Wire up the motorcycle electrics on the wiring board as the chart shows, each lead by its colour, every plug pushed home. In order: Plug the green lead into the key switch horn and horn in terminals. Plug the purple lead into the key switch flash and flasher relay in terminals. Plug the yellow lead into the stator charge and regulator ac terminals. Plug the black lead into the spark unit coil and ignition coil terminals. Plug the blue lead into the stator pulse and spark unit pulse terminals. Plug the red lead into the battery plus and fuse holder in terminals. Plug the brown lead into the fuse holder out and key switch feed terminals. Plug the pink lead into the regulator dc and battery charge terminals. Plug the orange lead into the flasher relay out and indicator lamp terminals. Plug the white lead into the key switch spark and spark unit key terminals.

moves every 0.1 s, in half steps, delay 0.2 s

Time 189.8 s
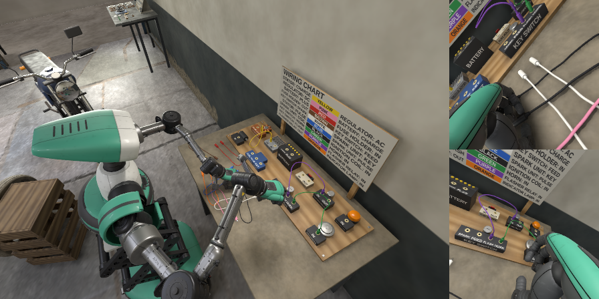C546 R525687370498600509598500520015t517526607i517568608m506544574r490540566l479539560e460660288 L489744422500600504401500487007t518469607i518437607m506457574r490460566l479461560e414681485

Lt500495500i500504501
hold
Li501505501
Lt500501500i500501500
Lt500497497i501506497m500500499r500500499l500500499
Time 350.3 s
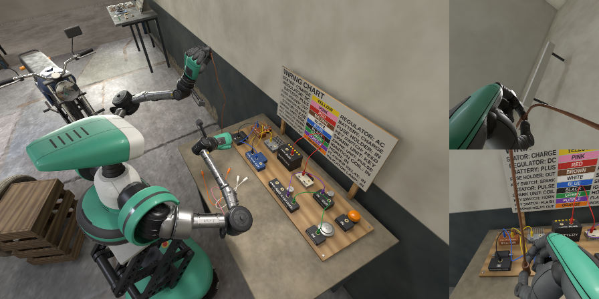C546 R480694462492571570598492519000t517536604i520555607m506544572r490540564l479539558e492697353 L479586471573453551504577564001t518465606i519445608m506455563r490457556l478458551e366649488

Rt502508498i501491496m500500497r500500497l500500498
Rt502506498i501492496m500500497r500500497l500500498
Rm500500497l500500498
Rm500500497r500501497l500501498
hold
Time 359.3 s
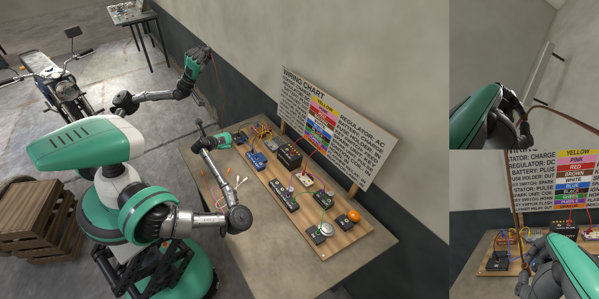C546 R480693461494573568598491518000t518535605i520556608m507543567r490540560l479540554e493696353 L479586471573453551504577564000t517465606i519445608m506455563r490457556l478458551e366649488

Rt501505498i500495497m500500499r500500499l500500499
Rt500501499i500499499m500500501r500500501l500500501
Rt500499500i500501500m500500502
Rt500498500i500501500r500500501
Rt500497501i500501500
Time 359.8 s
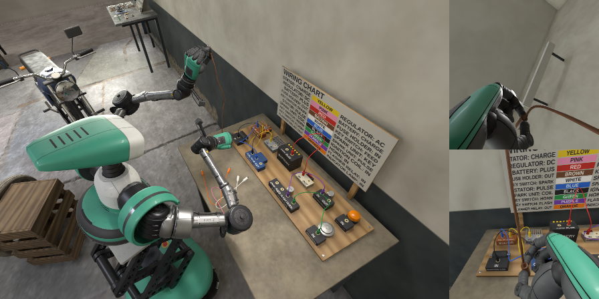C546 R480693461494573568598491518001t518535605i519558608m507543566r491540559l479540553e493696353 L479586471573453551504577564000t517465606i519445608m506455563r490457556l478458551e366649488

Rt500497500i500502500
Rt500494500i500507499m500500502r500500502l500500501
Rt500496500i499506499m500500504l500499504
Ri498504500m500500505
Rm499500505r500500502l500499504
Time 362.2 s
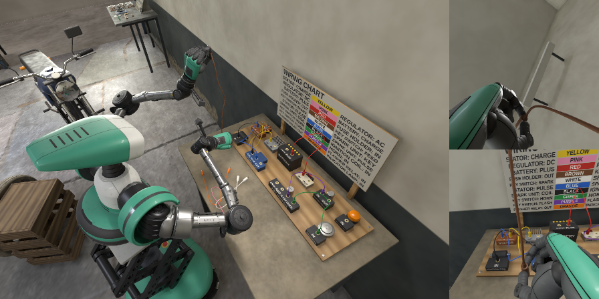C546 R480693461494573568598491518001t518534606i519557608m506543572r490540564l479539558e493696353 L479586471573453551504577564000t517465606i519445608m506455563r490457556l478458551e366649488

R500500500t502507497i501491495m501500497
Rt502507497m500500497r500501497l500500498
Ri502491495m500500497l500500498
Rm500500497r500501497l500500498
hold
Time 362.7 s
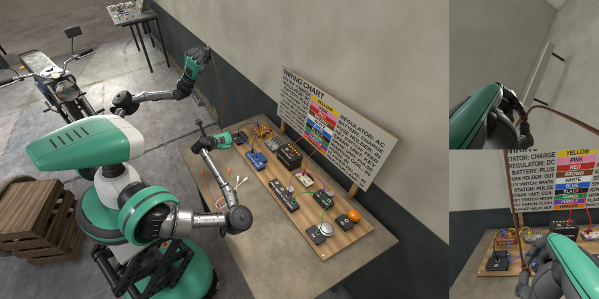C546 R480693461494573568598491518000t517535605i519556608m506543567r490540560l479540554e493696353 L479586471573453551504577564000t517465606i519445608m506455563r490457556l478458551e366649488

Rm500501498r500501498l500501498
B503495497
B511483490
Rt502507497m500501499r499502499l500501499 B520469482
L521504493 B525460477
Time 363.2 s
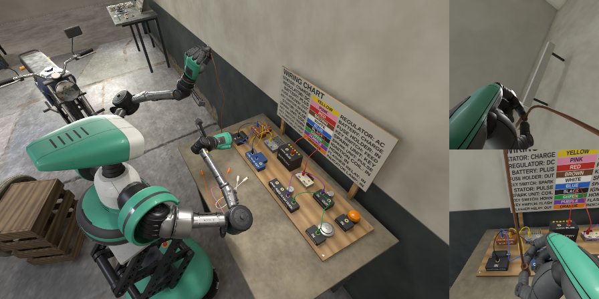C546 R481693460495573568598491518000t517535605i519556608m506544563r490542556l478541551e495696351 L479586470573453550505577564000t517465606i519445608m506455563r490457556l478458551e370649487

B526459476
R503500497 B522465479
B514478486
L478494504499500498500
L478494504
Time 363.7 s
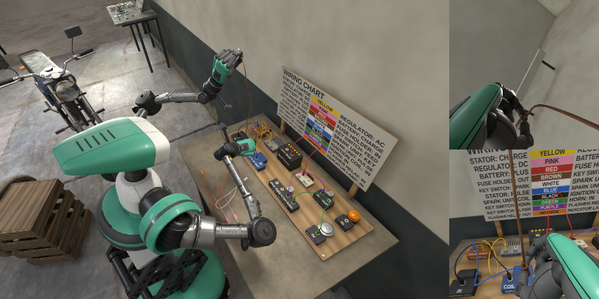C546 R511694447499573568599492511001t518535606i519556608m506545562r489543556l478542550e514696338 L511587456577454545509577564000t517465606i519445608m506455563r490457556l478458551e399649483

hold
hold
hold
hold
hold
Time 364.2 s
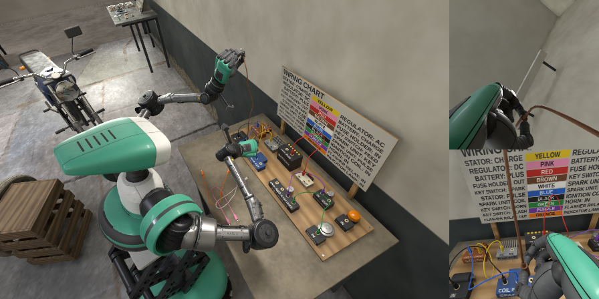C546 R511693447500573568599491510001t518535606i519556608m506545562r489543556l478542550e514696338 L510586456576453545510577563000t517465606i519445608m506455563r490457556l478458551e399649483

hold
L498498501
hold
L502500499
L501508496495502503500
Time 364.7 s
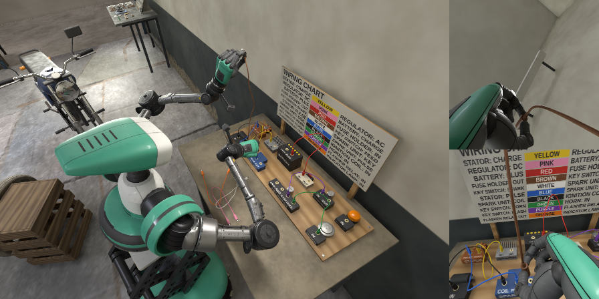C546 R511693447500573568599491510001t518535606i519556608m506545562r489543556l478542550e514696338 L510586456576453545510577563000t517465606i519445608m506455563r490457556l478458551e399649483

L499516496490504508500
L498528491481508516500
L499538489476510520500
L500546485473514524500
Rt502506498i501490494 L502548486471514523500t503483492i504518486e486498505
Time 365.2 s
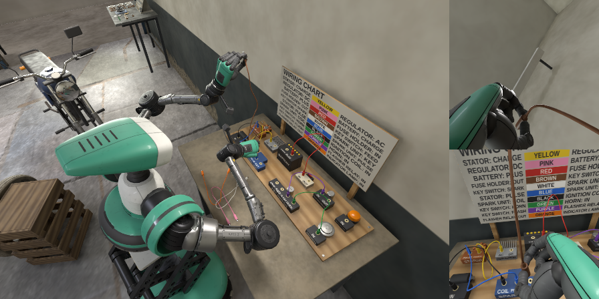C546 R511693446500573568599491510001t518535606i519556608m506545562r489543556l478542550e514696338 L511590455580461545508582557000t517465606i519445608m506455563r490457556l478458551e399650483

R500494500 L502548486470514525500
R501490498 L502548486470512525500
R503486497 L502548486468512525500
R505484495t500508497i502490494 L504550486468514525500
R515490492500502500500i502490493 L504550486470514525500e494496500
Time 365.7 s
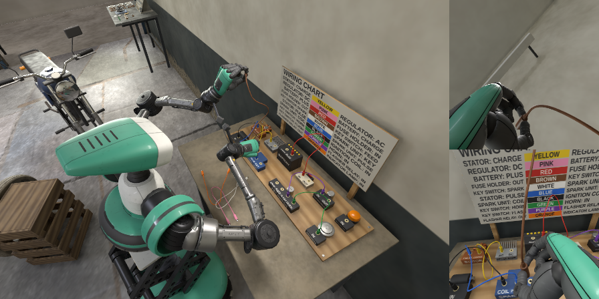C546 R511693446500573568599491510001t519534606i519556608m506545562r489543556l478542550e514696338 L511603452590490541495594535000t518465606i519445608m506455563r490457556l478458551e395651484

R526500488500504500500t500509496 L506550487470514525500e491496502
R535510485501506502500i503489493 L506548487470514525500e491496502
R541512480501508502500t501510496 L506548487470514525500e491496502
R544516477501508502500i503489492 L505550489470514525500e494496500
R548514476500508500500t501510495i503488492 L505550489468514525500
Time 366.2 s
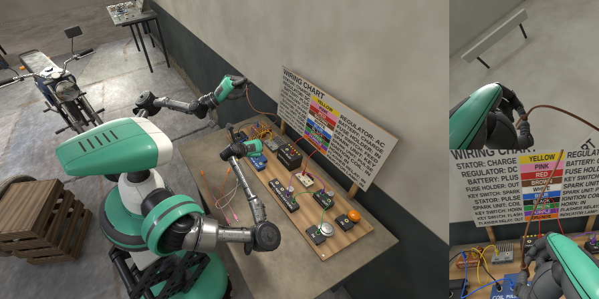C546 R517692444501573568599492507001t519534606i519556608m506545562r489543556l478542550e515695334 L513618447594522527475597508000t518465606i519445608m506455563r490457556l478458551e393651485

R550516476500508500500t501511495 L505550489468514525500
R550516476500508500500 L503550488470514525500
R548516476502508501500 L503552488470514525500
R548516476501508502500t500512494i503487491e497494466 L505552491470514525500
R550518476501508502500e498492468 L506552491470514525500
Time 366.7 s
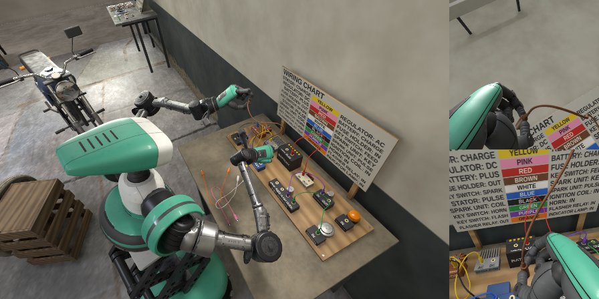C546 R529696438505573568600493500001t519534606i519556608m506545562r489543556l478542550e514695325 L514633444589546507455588487000t518465606i519445608m506455563r490457556l478458551e392652486

R550516476501508502500i503486490 L508550492470514525500
R548518476499508502500t501513494 L508552492470514527500e496496501
R550514474500508500500 L506550491470514525500e499490498
R550514476500508500500 L505552489470512525500e498494499
R550518474502508501500 L508556488470512525500
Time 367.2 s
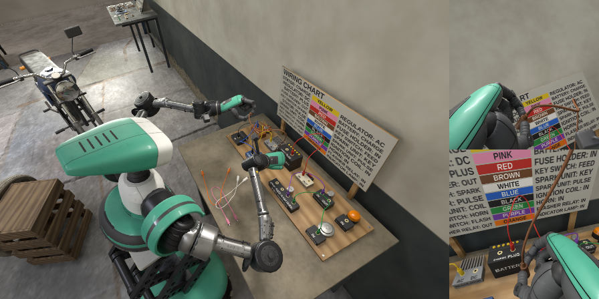C546 R541700432508572568600495494001t518534606i519556608m506545562r489543556l478542550e514694319 L516645441577561484437573474000t518465606i519445608m506455563r490457556l478458551e392652486

R548518476501508502500 L513564481470514525500
R549518474501508502500 L519574474468514525500
R548516476500508500500 L526586466470514525500
R550516474500508500500 L532590459471514523500e544524489
R550516476502508501500 L540594453473512522500e554528484
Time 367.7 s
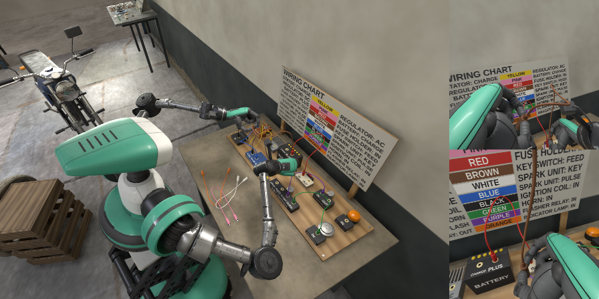C546 R555705426512572568599496487001t518534606i519556608m506545562r489543556l478542550e512693314 L518663435558569456418546465000t518465606i519445608m506455563r490457556l478458551e396655485

R548518476501508502500 L545594448476510518500e562532477
R547522478499508502500 L546594444479510517500e566538472
R547524480500508500500 L546594444481508516500e565540468
R546528481500506500500 L546592444482508514500e564542463
R543532485502506501500 L546594446482508514500e563544457
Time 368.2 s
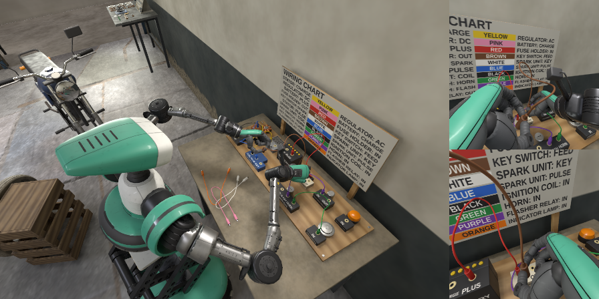C546 R567709420516572568598497481001t518534606i519556608m506545562r489543556l478542550e512693312 L527685423542566437409525466000t518465606i519445608m506455563r490457556l478458551e408661481

R538538491 L547592450482508514500
R532544498500504500500 L546590454484506514500
R524544504i503485489 L542584466487504511500
R521538508t501514493 L541574478492504508500
R514528508t501516491i503484490 L536560495495502503500
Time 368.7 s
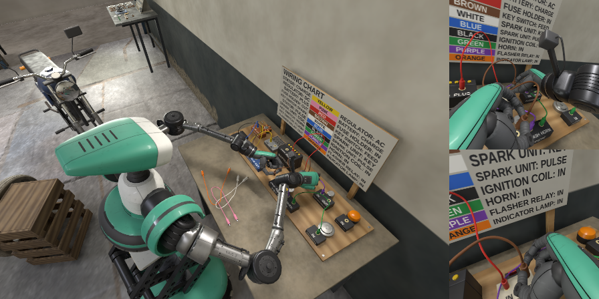C546 R578720418518572567597498476001t518534606i519556608m506545562r489543556l478542550e511696313 L540711408527559424405506471000t518465606i519445608m506455563r490457556l478458551e426679467

R511524505 L532548504
R507516504 L524534511
R505512503 L516524509
Rt501515493i503485491 L507512506
R500502500t501510495i502489494 L501506502
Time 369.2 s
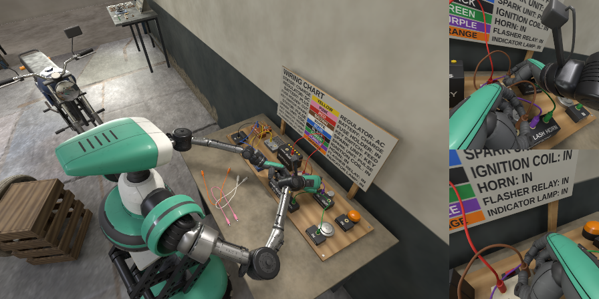C546 R581726419518572567597498476001t518535606i519555608m506545562r489543556l478542550e511698316 L547723407525557421404503472000t518465606i519445608m506455563r490457556l478458551e430690459

Rt501509496i502490495
hold
hold
hold
hold
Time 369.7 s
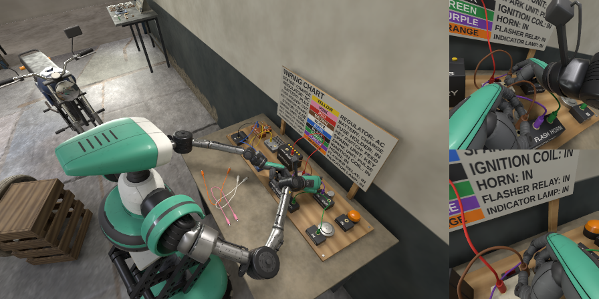C546 R581727419519572567597498476001t517535606i521556609m506545562r489543556l478542550e511699316 L548725408525557421404503472000t518465606i519445608m506455563r490457556l478458551e430691457

R502502507 L500504492499500502500
R503506513 L502506484
R501508513 L502508486
R501508504 L501508496t503481489i504518488
R500506500 L500508500
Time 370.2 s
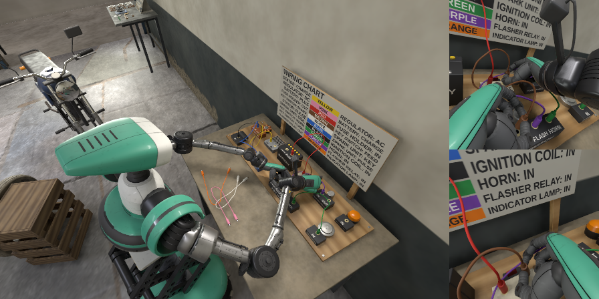C546 R582728421518572567597498476001t517535606i521556609m506545562r489543556l478542550e511700318 L549726406525557421404503472000t518465606i519445608m506455563r490457556l478458551e431691456

R500506500e502494499 L498506499
R500508500 L498506499
R501508498 L499508502
R498508499
Rt501510495i500489493
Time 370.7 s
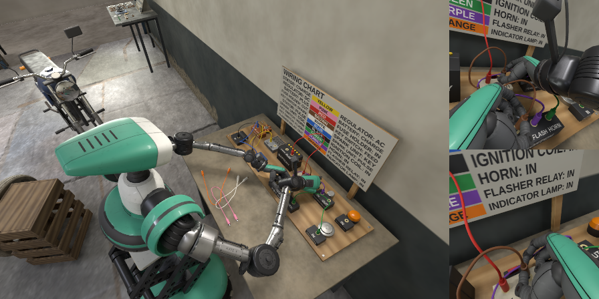C546 R582730421519572567597497476001t517535606i521556609m506545562r489543556l478542550e511699318 L548727406525557421404503472000t518465606i519445608m506455563r490457556l478458551e431692455

Rt501512494i500487492 L500504500
Rt502514493i501485490
Rt502516492i501484489
Rt502518491i502482488
Rt503519489i504481486
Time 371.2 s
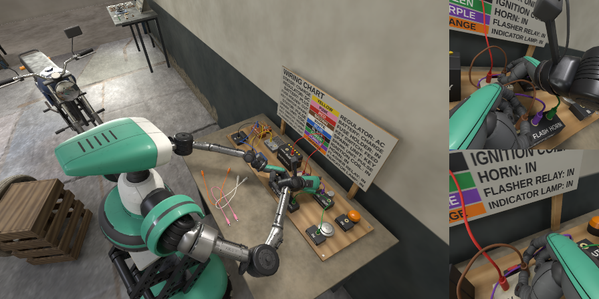C546 R582730422519572567597497476000t517535606i520555609m506545562r489543556l478542550e511699318 L548728406525557421404503472000t518465606i519445608m506455563r490457556l478458551e431693455

hold
R501504496
R502506494
R502508494
R501512496499498502500
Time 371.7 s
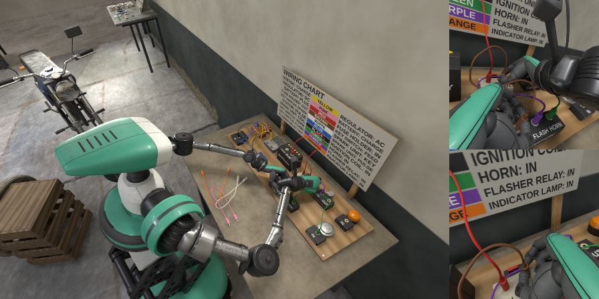C546 R582730422519572567597497476000t517535606i519555608m506545562r489543556l478542550e511699318 L548728406525557421404503472000t518465606i519445608m506455563r490457556l478458551e431693455

R501516496
R503518497
R501522496
R501524496
R499526496
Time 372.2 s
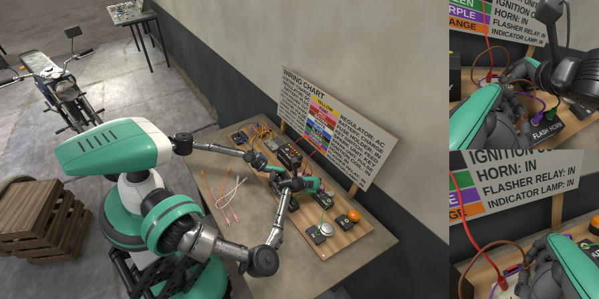C546 R582731421518571568597498477000t518535605i519555608m506545562r489543556l478542550e511700318 L548728406525557421404503472000t518465606i519445608m506455563r490457556l478458551e431693455

R499530496
R499526496
hold
hold
L502504501512500503500
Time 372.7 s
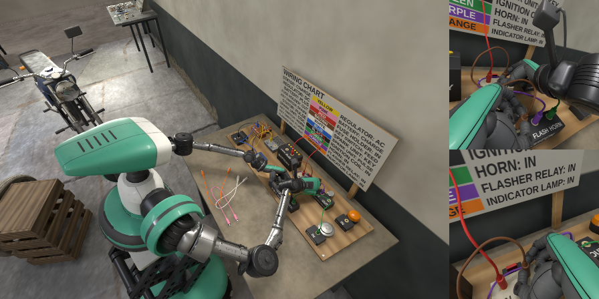C546 R582732421518571568597497477000t519535605i519555608m506545562r489543556l478542550e510700318 L548728406525557421404503472000t518465606i519444608m506455563r490457556l478458551e431693455

L501504502521500508500
L501506502525498509500e514446508
L501510502523498508500
L499514504517500505500e506482500
L499518504e499508498
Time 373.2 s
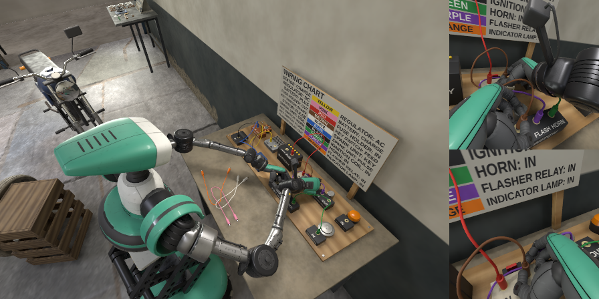C546 R582732421518571568597497477000t519535605i519555608m506545562r489543556l478542550e510700318 L548728406523565428404503472000t518465606i519444608m506455563r490457556l478458551e433686456

L499524504
L498528506
L498530506
L498532506
L498530506
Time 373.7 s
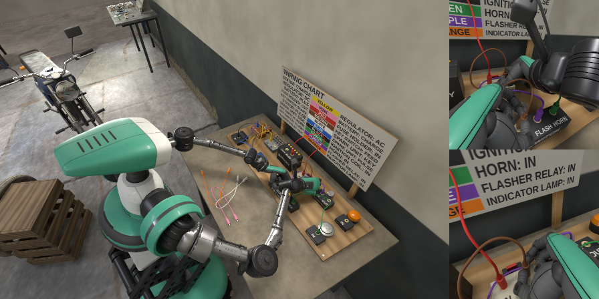C546 R582732421518571568597497477000t519535605i519555608m506545562r489543556l478542550e511700318 L548729406523571433404504472000t519465605i519444608m506455563r490457556l478458551e434685455

hold
hold
hold
hold
hold
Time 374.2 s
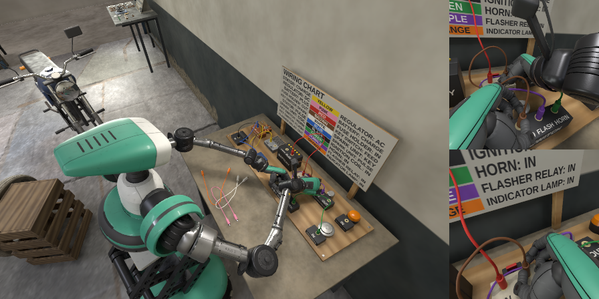C546 R582732421518571568597497477000t519535605i519555608m506545562r489543556l478542550e511700318 L548731406522571433404504472000t520464603i519444608m506455563r490457556l478458551e434686455

R499516496t501516492i504484490m500500501r500499501l500500501 L499512502t500485494i504516490r500501500
R499508496t499507498i501494495m500499505r501498503l501498502 L499504504t498495498i501506495m500501505r500501502l501501503
R499502498t498497502i499507499m500497508r500499505l501497505 L499500504t497505502i499493499m500500507r500501505l501502507
R499498496t499492502i499511500m500499507r500499506l501498507 L501496504t498508502i499489500m500501509r500502506l500501505
R497492487500500500500t499492501i499511501m499500508r500499504 L497490512t498510503i499489500r500501504l500501502
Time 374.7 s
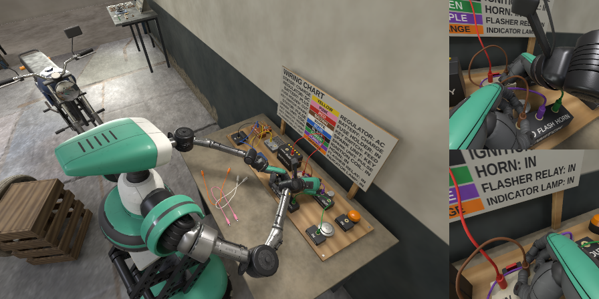C546 R582732421518572567597498477001t518535605i518558607m507543567r490542559l478540553e511700318 L548731407522571433404503472001t519465604i518442607m506456567r490458559l479460554e434685456

R495482474502500499500t499494500i499509500m499501507r500500502l500500504 L492478521499500498500m500501504l500500502
R490466466t499498500i499505500r500500502 L482460520t500502500i500498500r500500502
R487448463502500499500m500501501r500500502l500500503 L475440514r500500502
R479426470t500501500r500500502l500500502 L467418508502500501500i500501501r500500502l500500501e476442543
R477414471496496499500i499499500m500500499r500499501l501500500 L458408509501498502500i500501500e471432546
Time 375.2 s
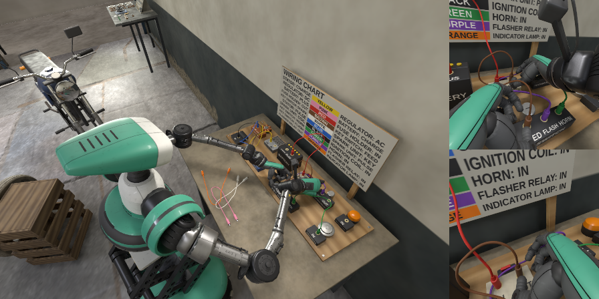C546 R580726416518571568597497477015t517526607i517570608m506544576r490541564l479539560e510697311 L545723411523571433404504472015t517474606i517431607m506457574r490459564l478460559e430682462

R489412464484490500500i500499500m500500499r500499501l500500499 L445412529505494503500r500501501
R507424452468482502500i500498500 L430432553508490508500r500501501l501501501
R522448450460474502500i500498500 L422452572510488509500
R531474453454470502500 L418466579511486511500e423456556
R537492456452470502500 L419478584513484512500e419458548
